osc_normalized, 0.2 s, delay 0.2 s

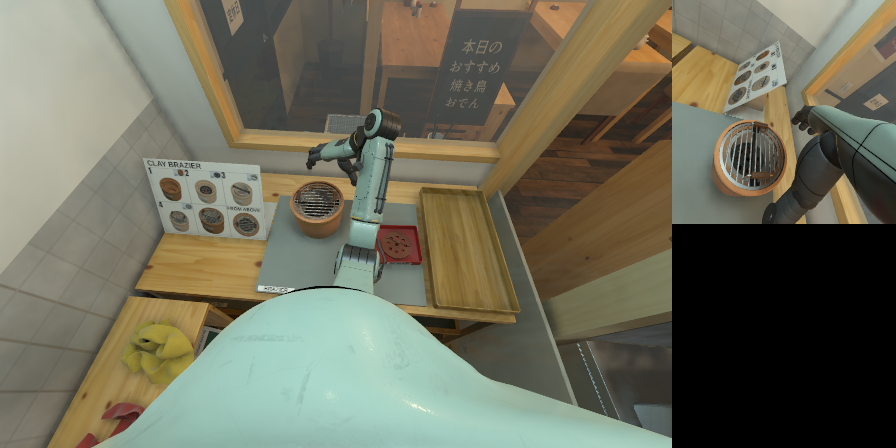R 672 -63 272, 1 0 -100, 60 80 0, 115, tips 19 -38 130, 28 150 131, 6 150 132, -16 151 128. Camera 100 -7 876, 55 -6 -84, -10 -99 0

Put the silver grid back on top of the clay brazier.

done
